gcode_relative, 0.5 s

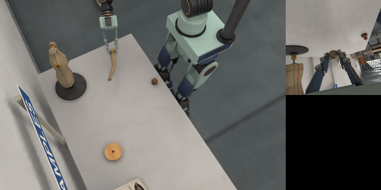R 374 -203 122, 29 79 -54, -94 34 0, 32. Base. Camera 644 615 1344, -21 -36 -91, -88 48 1

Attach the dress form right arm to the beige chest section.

G91 G1 X0.0 Y0.1 Z5.5 A0.0 B0.0 C0.0 S21.7
